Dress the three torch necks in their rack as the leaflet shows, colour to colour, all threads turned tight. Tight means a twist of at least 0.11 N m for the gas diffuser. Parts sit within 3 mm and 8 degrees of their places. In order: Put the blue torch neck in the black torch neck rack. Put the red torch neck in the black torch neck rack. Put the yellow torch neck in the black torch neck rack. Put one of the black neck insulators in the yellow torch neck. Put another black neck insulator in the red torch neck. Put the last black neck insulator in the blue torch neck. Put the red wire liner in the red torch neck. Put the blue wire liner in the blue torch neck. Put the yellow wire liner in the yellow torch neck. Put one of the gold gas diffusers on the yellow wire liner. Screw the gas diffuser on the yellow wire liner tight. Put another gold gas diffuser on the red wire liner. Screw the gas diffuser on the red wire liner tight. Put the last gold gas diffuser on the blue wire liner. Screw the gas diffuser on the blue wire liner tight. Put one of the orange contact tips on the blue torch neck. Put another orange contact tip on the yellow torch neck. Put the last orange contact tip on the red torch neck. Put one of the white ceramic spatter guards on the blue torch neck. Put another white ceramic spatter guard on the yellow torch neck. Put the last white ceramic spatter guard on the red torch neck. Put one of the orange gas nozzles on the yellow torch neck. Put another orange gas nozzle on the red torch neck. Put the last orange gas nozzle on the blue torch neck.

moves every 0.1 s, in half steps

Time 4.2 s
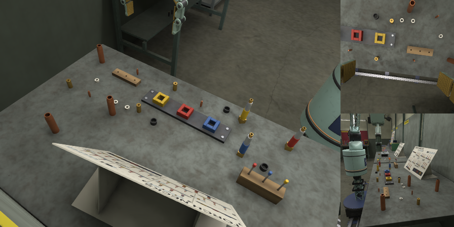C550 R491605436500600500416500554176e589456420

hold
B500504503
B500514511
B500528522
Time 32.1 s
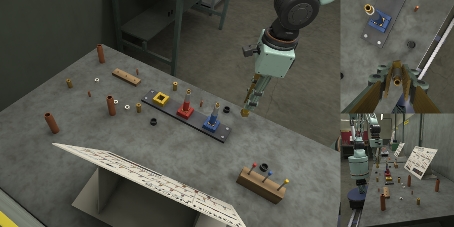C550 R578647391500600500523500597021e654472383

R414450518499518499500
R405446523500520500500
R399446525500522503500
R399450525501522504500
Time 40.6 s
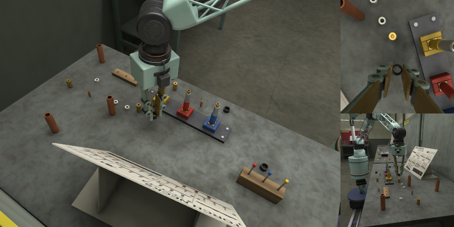C550 R495659385500600500585500553023e602523381

hold
hold
R502476511
R504450523
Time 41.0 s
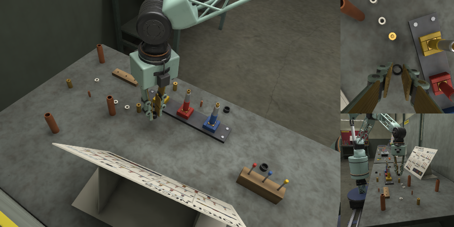C550 R495658386500600500585500553023e602523381

R509422537
R513416545
R516410548
R516414548
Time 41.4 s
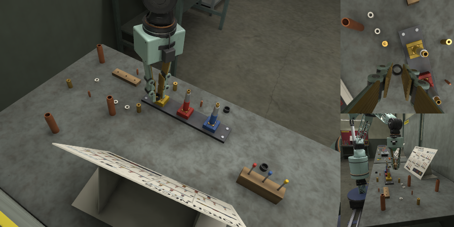C550 R498641394499600500585501553023e608514385

R514434557
R514458570
R513484569
R511504552
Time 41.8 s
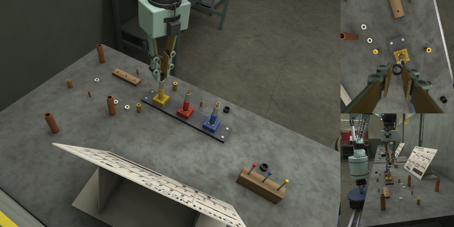C550 R501631407500600499585501553023e612510392

R505518527
R499522508
R497518500
R497514500
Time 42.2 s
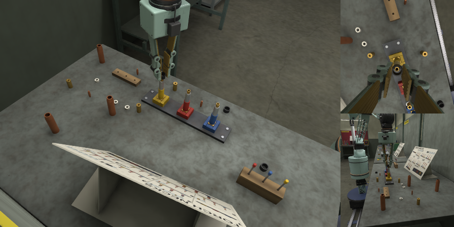C550 R501635410501600500585500553023e611511394

hold
hold
hold
R501504499
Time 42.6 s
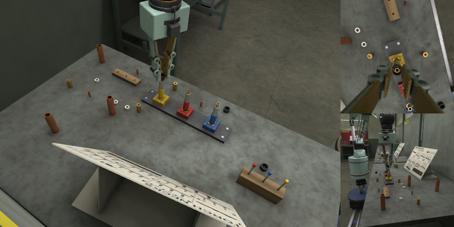C550 R501635410500600500585500553023e611511394

R503508497
R503516497
R501520499
R500534500
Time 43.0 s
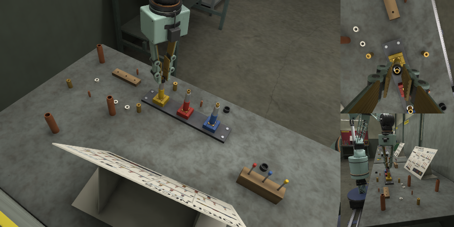C550 R501639410500600500585500553023e611512394

R500544500
R500548500
R500542500
R499522499
